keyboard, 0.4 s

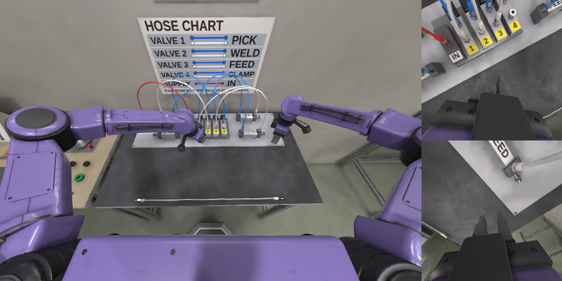R 325 568 417, 5 100 -2, 51 -1 86, 26. L -53 566 416, 23 92 31, 79 1 -61, 26. Base. Head 0 54. Camera 684, 0 81 58, 100 0 0

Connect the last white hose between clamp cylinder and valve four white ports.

R> a1 f2 s64 k5 q6 l11 z4 L> a63 f2 s68 k9 e10 j9 z5
